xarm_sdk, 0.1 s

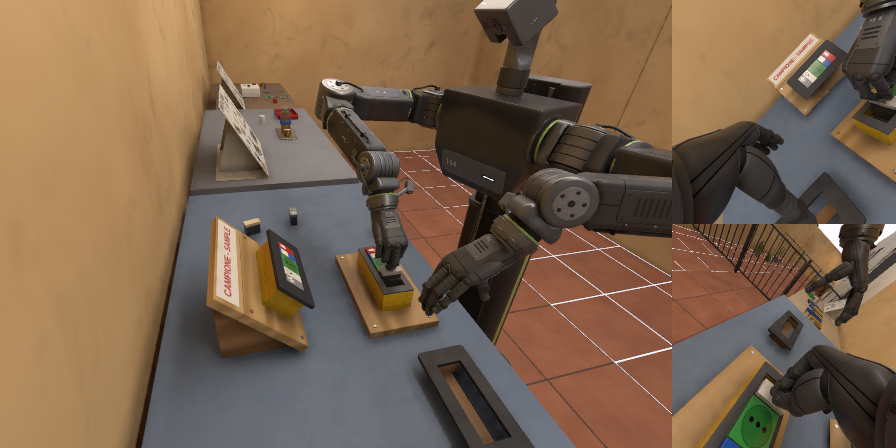R 458 97 99, 0 0 -100, 30 95 0, 0, tips 12 35 104, 19 39 105, 5 41 105, -8 34 51, -18 34 46. L 499 281 172, 0 0 -100, -91 41 0, 81, tips 13 10 103, 18 -89 104, 3 -90 105, -11 -90 102, -24 -88 86. Base. Camera 888 514 539, -49 -71 -51, -84 54 4
right.set_servo_cartesian([458.3, 97.1, 98.7, 179.9, 0.3, 162.7])
right.set_gripper_position(0)
right.move_thumb(12.0, 34.8, 104.1)
right.move_index(19.3, 39.4, 104.6)
right.move_middle(4.8, 40.6, 104.6)
right.move_ring(-8.1, 34.4, 50.7)
right.move_little(-17.7, 33.7, 45.9)
left.set_servo_cartesian([499.4, 281.0, 172.0, 180.0, 0.0, -114.1])
left.set_gripper_position(850)
left.move_thumb(12.6, 10.3, 103.3)
left.move_index(17.7, -89.0, 104.3)
left.move_middle(3.3, -89.5, 105.2)
left.move_ring(-10.6, -90.1, 102.1)
left.move_little(-23.7, -87.9, 85.7)
base.move(0.0, 0.0, 0.0)

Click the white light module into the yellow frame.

right.set_servo_cartesian([458.0, 97.3, 90.2, 180.0, 0.2, 162.8])
right.move_thumb(14.0, 51.4, 96.2)
right.move_index(18.3, 33.6, 101.6)
right.move_middle(4.3, 33.2, 100.7)
right.move_ring(-8.1, 35.4, 48.7)
right.move_little(-17.7, 33.7, 43.9)
left.set_servo_cartesian([499.9, 280.9, 171.8, 179.9, 0.0, -114.1])
base.move(0.0, 0.2, 0.0)
